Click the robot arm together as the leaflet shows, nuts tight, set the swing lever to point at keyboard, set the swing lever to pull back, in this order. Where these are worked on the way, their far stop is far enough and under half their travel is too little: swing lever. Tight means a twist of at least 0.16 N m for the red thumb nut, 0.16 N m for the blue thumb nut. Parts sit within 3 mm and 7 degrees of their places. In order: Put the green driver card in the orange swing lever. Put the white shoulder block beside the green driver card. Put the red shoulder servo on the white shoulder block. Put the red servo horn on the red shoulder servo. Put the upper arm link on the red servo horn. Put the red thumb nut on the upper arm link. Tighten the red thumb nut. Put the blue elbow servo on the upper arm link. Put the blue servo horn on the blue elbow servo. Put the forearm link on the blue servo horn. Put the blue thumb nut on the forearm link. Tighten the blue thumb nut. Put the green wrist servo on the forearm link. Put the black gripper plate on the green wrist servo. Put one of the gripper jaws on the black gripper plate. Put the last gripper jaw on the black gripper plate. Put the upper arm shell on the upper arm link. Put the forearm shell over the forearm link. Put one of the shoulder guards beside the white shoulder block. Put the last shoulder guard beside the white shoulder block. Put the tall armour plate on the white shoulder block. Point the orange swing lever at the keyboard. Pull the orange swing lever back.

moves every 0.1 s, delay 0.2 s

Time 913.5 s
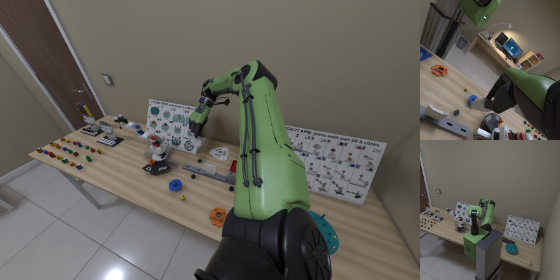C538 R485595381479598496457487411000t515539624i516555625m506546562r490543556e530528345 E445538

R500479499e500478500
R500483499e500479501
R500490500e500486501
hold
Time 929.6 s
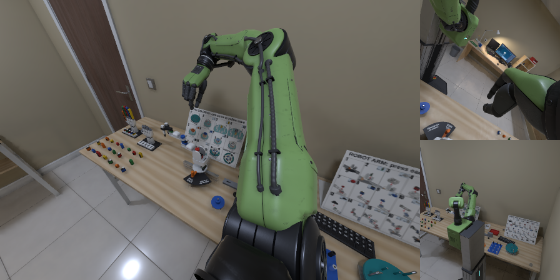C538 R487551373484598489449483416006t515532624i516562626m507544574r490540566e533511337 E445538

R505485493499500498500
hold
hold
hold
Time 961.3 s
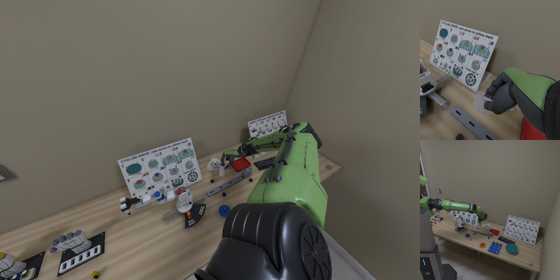C538 R518656389472592473428499569002t515537624i524554625m506554625r490542556e567563337 E445538

R466474489502482501500
R467474488502482501500
R468474486501482501500
R469474484501481501500
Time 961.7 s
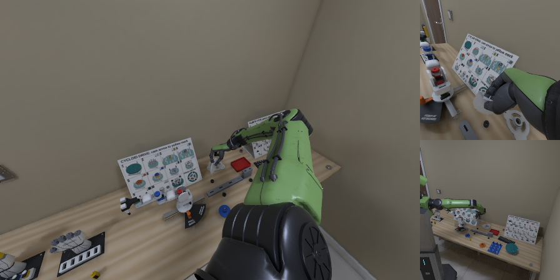C538 R503645385478592469412495547002t515537624i524554625m506554625r490542556e559555342 E445538

R471475483501481501500
R473476481501481500500
R475477480501482500500
R476477479500482500500
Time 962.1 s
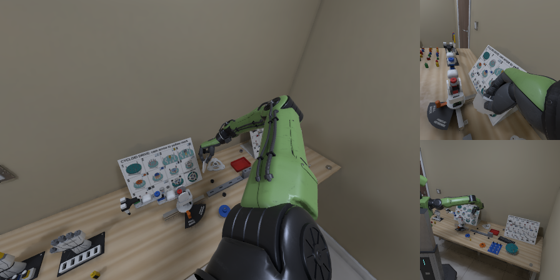C538 R491634378486593465403494522002t515537624i524554625m506554625r490542556e550546345 E445538

R478477478500482500500
R480478477500481499500
R482479476500481499500
R483479475500482499500
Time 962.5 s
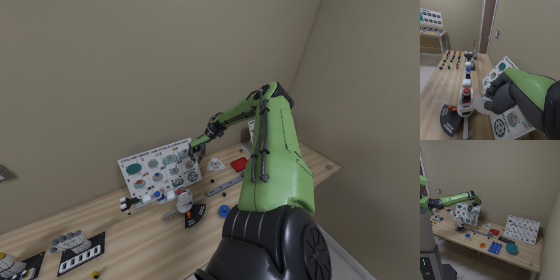C538 R482625369496593464400494496002t515537624i524554625m506554625r490542556e541538346 E445538

R485480475499482499500
R487480474499482498500
R489481474499482498500
R491482475499483498500
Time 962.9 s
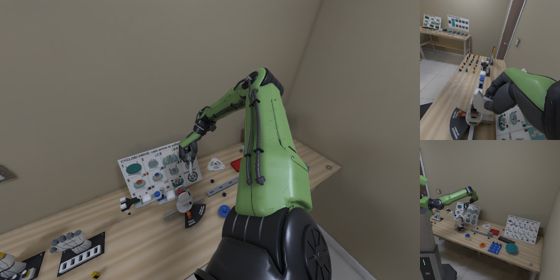C538 R475617359508593464405496469002t515537624i523554625m506554625r490542556e532529345 E445538

R495489484499489499500
R499495494
R501499499
hold
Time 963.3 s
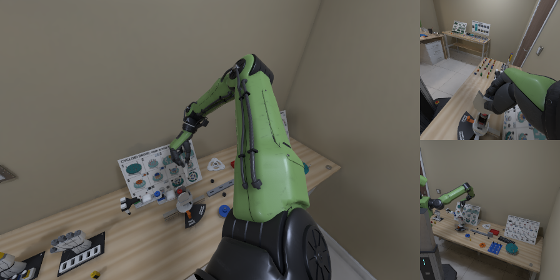C538 R473611351517592466413498451002t515537624i524554625m506554625r490542556e526524344 E445538

hold
R499505500e499505500
R499513499e499513500
R500521500e499520500
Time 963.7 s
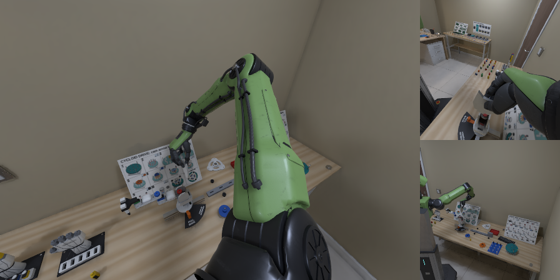C538 R473611351517592466413498451002t515537624i523554625m506554625r490542556e526525344 E445538

R500525501e498523500
R500527501e498524500
R499524500e499523500
R499517499e500520499
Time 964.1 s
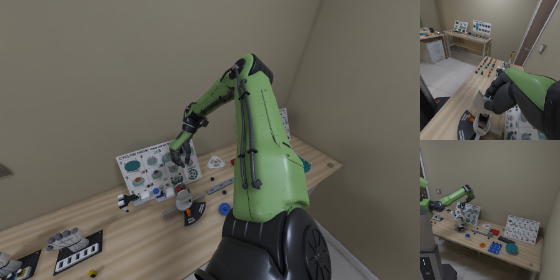C538 R473612351517592466413498451002t515537624i524554625m506554625r490542556e526526344 E445538

hold
R500501500
hold
hold
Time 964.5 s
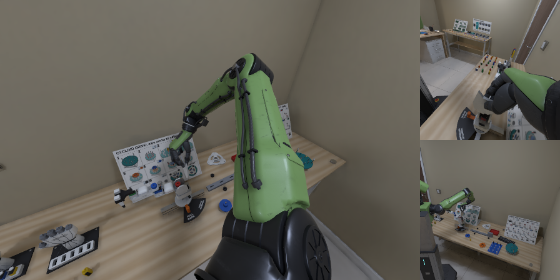C538 R473610351517592466413498451002t515537624i524554625m506554625r490542556e526524344 E445538

hold
R499514499503500501500
R499528498506501503500
R500538497509501504500
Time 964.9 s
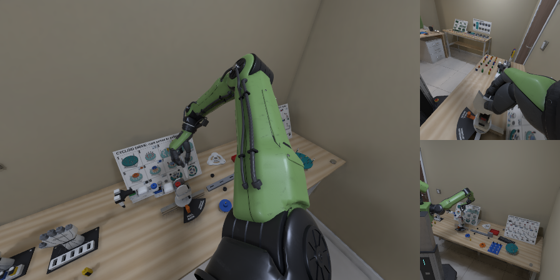C538 R473611351517593466413498451002t515537624i524554625m506554625r490542556e526525344 E445538

R501539498511501505500
R501533498510501504500
R500524498509501504500
R500513499
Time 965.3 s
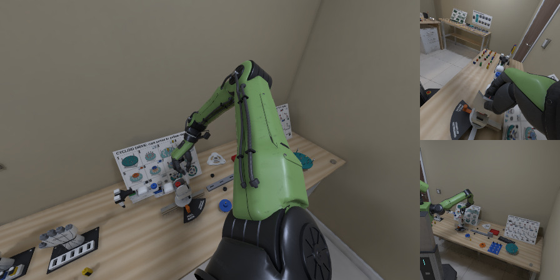C538 R473627351511597478412499452002t515537624i524554625m506554625r490542556e527530346 E445538

hold
hold
hold
R499500500501499500500
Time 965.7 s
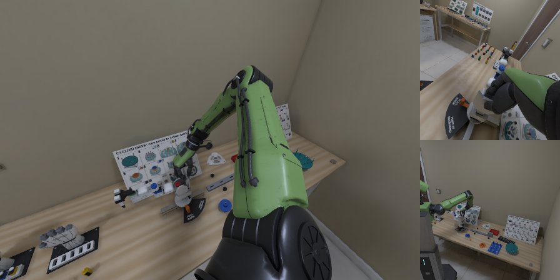C538 R473631351508598484412499453002t515537624i524554625m506554625r490542556e528531346 E445538

R499501501i499493497m500495498r500501500
hold
R500500500
hold
hold
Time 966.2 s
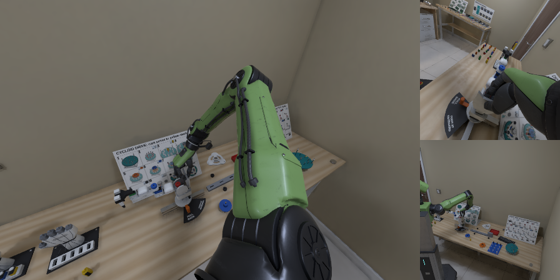C538 R473632351508599485412500452002t515537624i524553625m506554625r490543556e528531346 E445538

R500502500501502500500
R500505501501504501500
R500504501501504501500
hold
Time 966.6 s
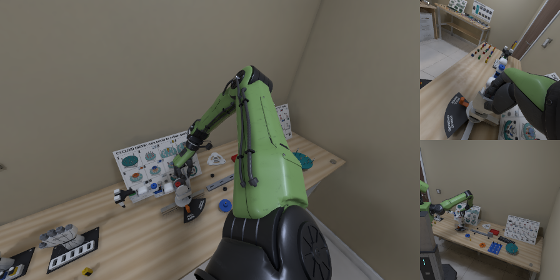C538 R473633351507599485411500454002t515537624i524553625m506554626r490543556e529531347 E445538

hold
hold
R500501499
R500504500e499504500
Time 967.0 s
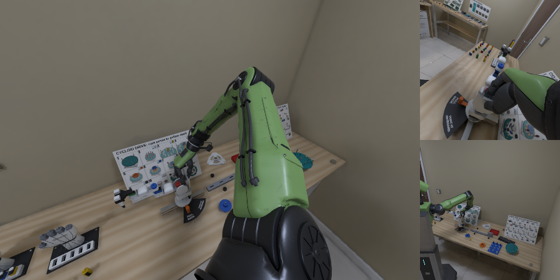C538 R473633351507599486410500456002t515537624i524553625m506554626r490543556e529532347 E445538

R500507500e499507500
hold
hold
hold
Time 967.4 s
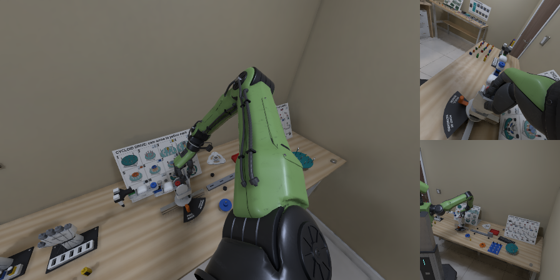C538 R472633351507599486410500456002t515537624i524553625m506554626r490543556e529532346 E445538

hold
hold
hold
R500504500e499504500
R500509500e499509500
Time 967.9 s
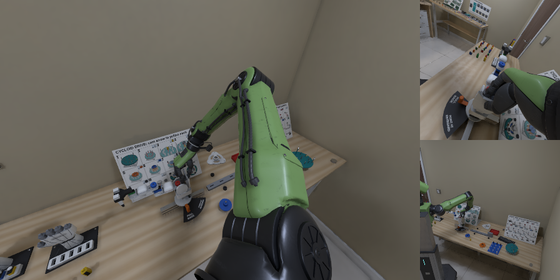C538 R472633351507599486410500456002t515537624i524553625m506554626r490543556e529532346 E445538

R500511500e499511500
R499507500e499508500
R500505500
hold
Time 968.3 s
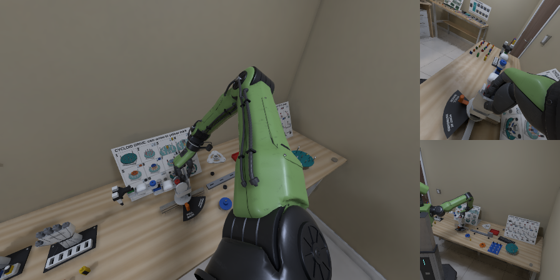C538 R472632352507599486410500456001t515537624i524552625m506554625r490543556e529531347 E445538

hold
R501503501
R501500501
R500498501
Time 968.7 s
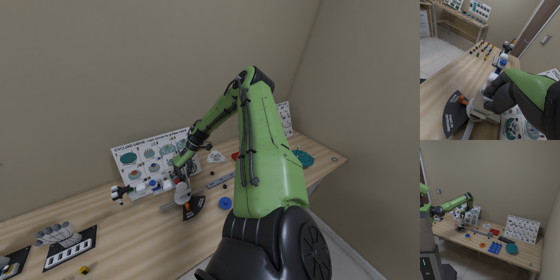C538 R472632352507599486410500456001t515537624i524552625m506554625r490543556e529531347 E445538

R500497500e500496500
R500498500
hold
hold
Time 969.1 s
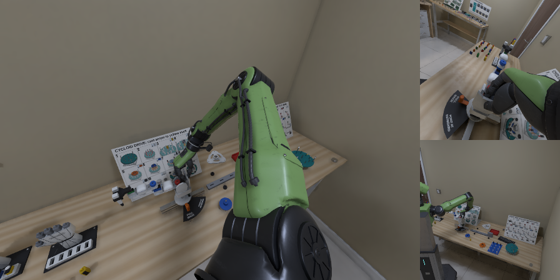C538 R473633351507599486410500456002t515537624i524553625m506554626r490543556e529532346 E445538

R500499500
R500495501e499496500
R500491500e499491500
R500489499e499489500
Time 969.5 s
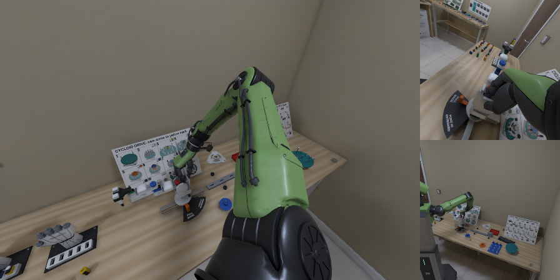C538 R473633351507599486410500456002t515537624i524553625m506554626r490543556e529532346 E445538

hold
hold
hold
hold
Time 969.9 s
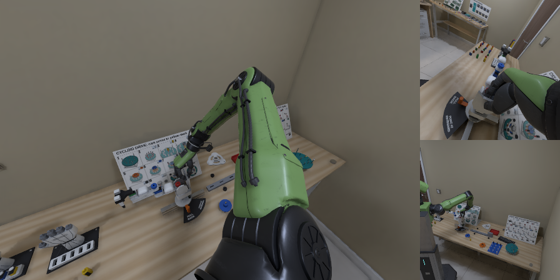C538 R473633351507599486410500456002t515537624i524553625m506554626r490543556e529532347 E445538

hold
hold
R500499500500501501500
R500499500
Rt502512496i498495498
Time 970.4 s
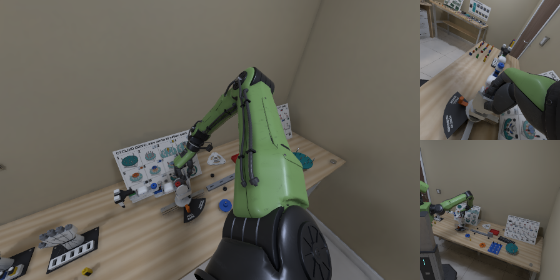C538 R473633351507599486410500456002t515537624i524553625m506554626r490543556e530532347 E445538

hold
hold
R499501499
R500504500e500505500
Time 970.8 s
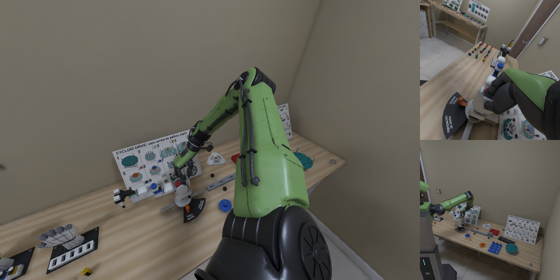C538 R472633351506599485410499457002t515537624i523553625m506554626r490543556e530532346 E445538

R500506500e500507500
R500505500e501506500
hold
hold
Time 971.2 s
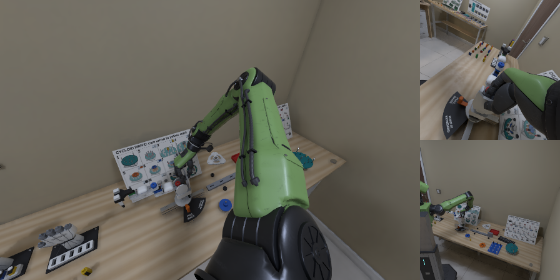C538 R472633351506599486410499457002t515537624i523553625m506554626r490543556e530532347 E445538

hold
R500503500e500504500
R500509500e500509500
R500512500e500512500
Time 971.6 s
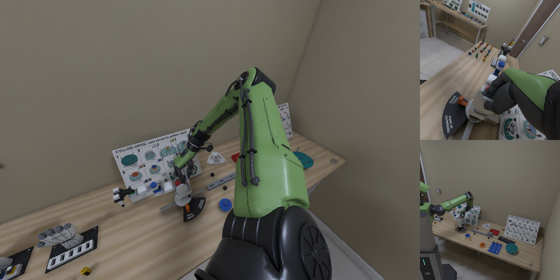C538 R472633351506599486410499457002t515537624i523553625m506554626r490543556e530532347 E445538

R499509500e500509500
hold
R500504500
hold
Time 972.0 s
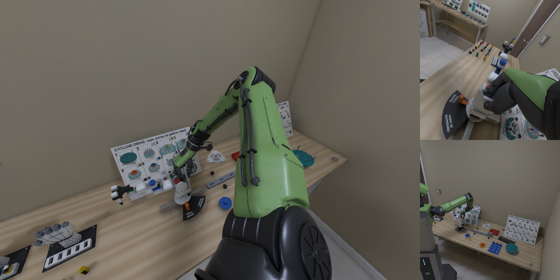C538 R472632352505599486410499456001t516537624i523553625m506553625r490543556e529532347 E445538

hold
R501503500
R501501500e502499500
R501498500e501496500
R500498500
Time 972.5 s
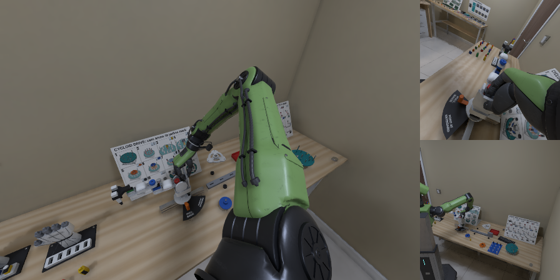C538 R472632352506599486410499456002t516537624i523553625m506554625r490543556e530532347 E445538

R500498500
hold
Rt500512496
R500499500500501500500
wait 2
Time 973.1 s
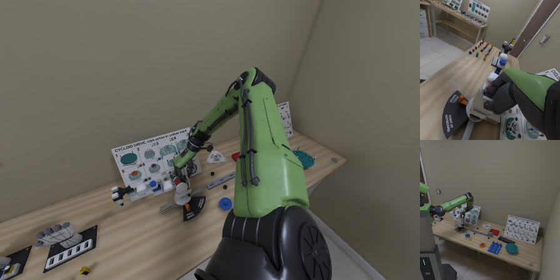C538 R473633351506599485410499457002t516537624i523553625m506554625r490543556e530532346 E445538

hold
hold
hold
R499498500
hold
Ri499495499m499494497
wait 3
R500498500
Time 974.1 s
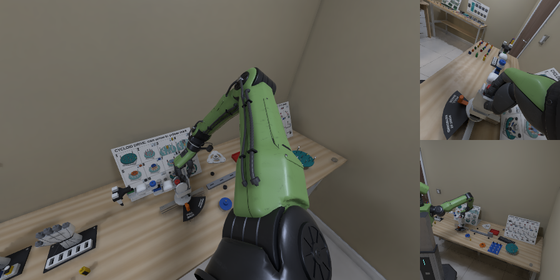C538 R472633351506599485410499457002t515537624i523553626m506554626r490543556e530532346 E445538

hold
hold
hold
Rt500511496
hold
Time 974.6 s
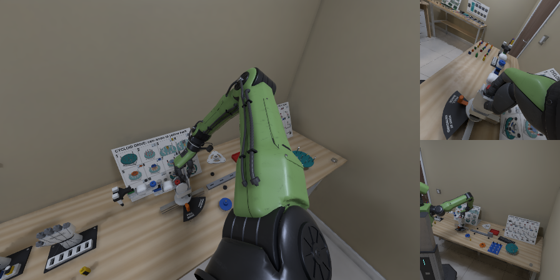C538 R472633351505599485410499457002t515537624i523553626m506554625r490543556e530532347 E445538

R500499500
R500495500e499495500
R500491500e499491500
R500492499e499492500
R500497499
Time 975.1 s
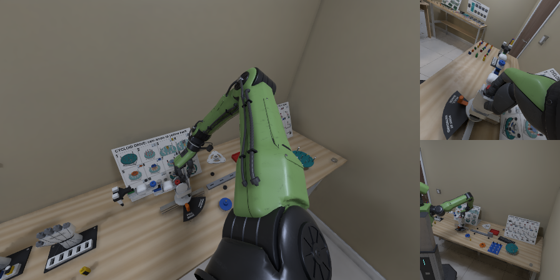C538 R472633351506599485410499457002t515537624i523553626m506554625r490543556e530531346 E445538

hold
hold
R500499498500499502500
R500499497500499503500
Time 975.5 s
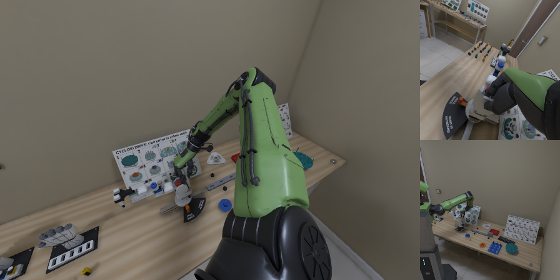C538 R472633351506599485410499457002t515537624i523553626m506554625r490543556e530532347 E445538

R501499497
R501500499500500501500
hold
hold
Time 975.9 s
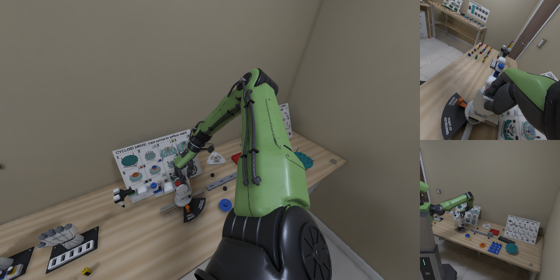C538 R472633351503599485410496456002t515537624i523553626m506554625r490543556e532533347 E445538

R500499499499500501500t499511497i499495498
hold
R500499499
R500500499500500501500
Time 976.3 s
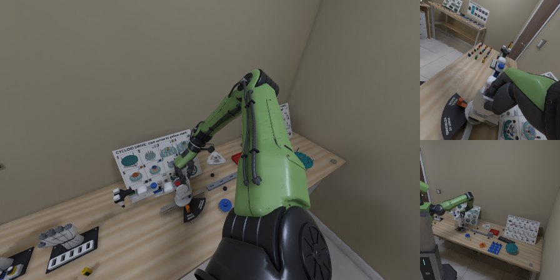C538 R473633350502599485410495457002t515537624i523553626m506554625r490543556e533533346 E445538

hold
hold
R499494502498500498500
R498490503497500497500
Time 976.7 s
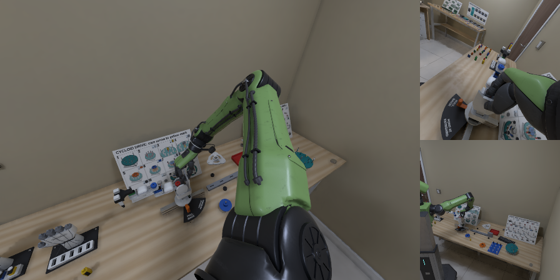C538 R473633350501599485410494457002t514537624i523553625m506554625r490543556e534534346 E445538

R497492503
hold
hold
hold
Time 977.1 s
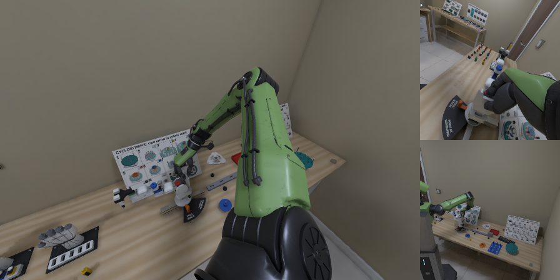C538 R472630351504598482410495457002t514537624i523553625m506554625r490543556e532532346 E445538

hold
hold
R500504500e500504500
R500508500e500508500
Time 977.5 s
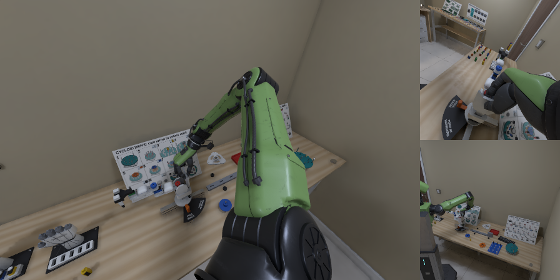C538 R472630351503598482410495457002t514537624i523553625m506554625r490543556e532532346 E445538

R500509500e500509500
hold
hold
hold
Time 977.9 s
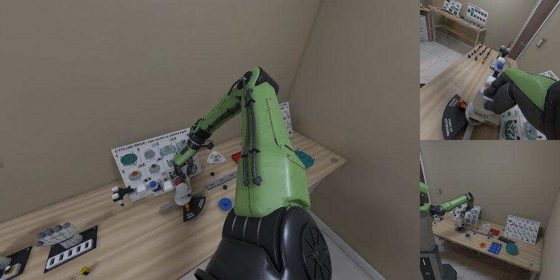C538 R472630351503598482410495457002t514537624i523553625m506554625r490543556e532532346 E445538

hold
hold
hold
R500500500499500499500
hold
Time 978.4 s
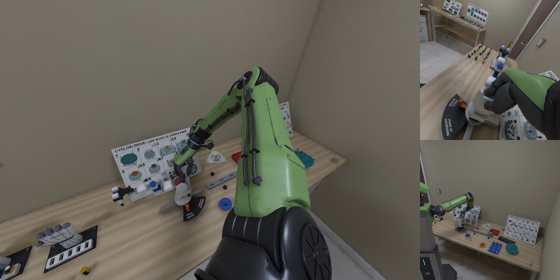C538 R472630351503598482410495457002t514537624i523553625m506554625r490543556e532532346 E445538

hold
hold
R500501500
R500503500e501504500
R500505500e501506500
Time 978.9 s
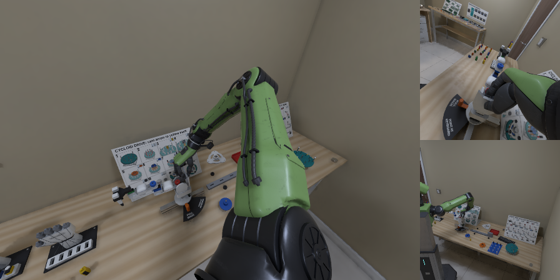C538 R472630351504598481410496457002t514537624i523553625m506554625r490543556e532532346 E445538

hold
Rm500495498
hold
hold
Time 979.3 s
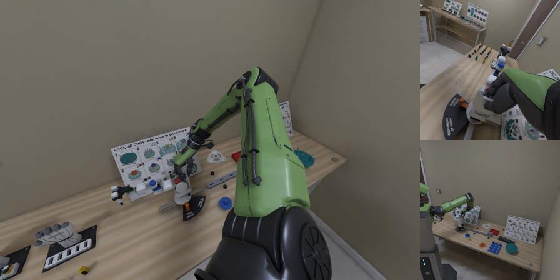C538 R472630351504598481410496457002t514537624i523553625m506554625r490543556e532532346 E445538

R500501500
R500505500e500504500
R499510500e500510500
R499511500e500511500
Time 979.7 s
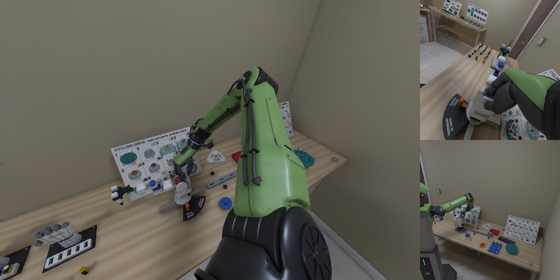C538 R473630351504598481410496457002t514537624i523553626m506554626r490543556e532532346 E445538

R499507500
hold
hold
R500504500
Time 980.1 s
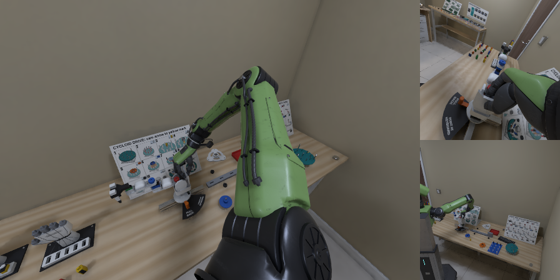C538 R472629352504598482410496457001t514537624i523552625m506554625r490543556e531531347 E445538

R501501500
R500499500
R500499500e501497500
Re501498500
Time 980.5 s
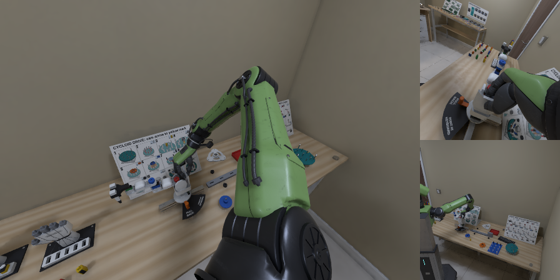C538 R472629351504598481410496457002t514537625i523553625m506554625r490543556e531532346 E445538

hold
hold
Rt500507498i499497499m500497499
Rt500501500i500499500m500499500
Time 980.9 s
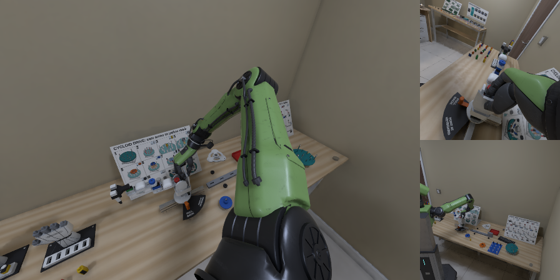C538 R472630351504598481410496457003t514535625i523553626m506554626r490543556e532532346 E445538

Rt500499500i500501500m500501500
Rt500498500i500503500m500503500
Rt500497500i500504500m500504500
Rt500494500i500508500m500507500r500499502
Rt500496500i500507500m500506500r500499505
Rt501499500r500497506
Rr500498506
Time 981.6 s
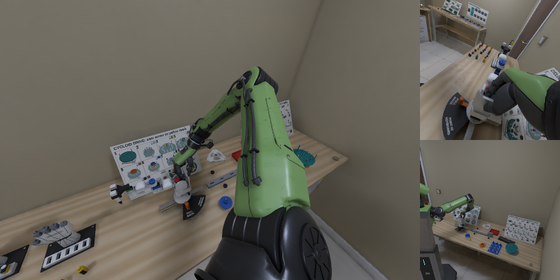C538 R472630351504598481410496457014t514531625i523559625m506560626r490542557e532532346 E445538

Rr500499505
hold
hold
Rr500500501
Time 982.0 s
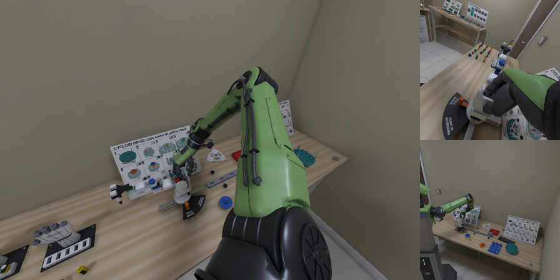C538 R472630351504598481410496457017t515531625i523562626m506563626r490540565e532532346 E445538

R500498500
R500490500497500499500
R499479499493500497500
R496469492489499494500
R493466482488498492500
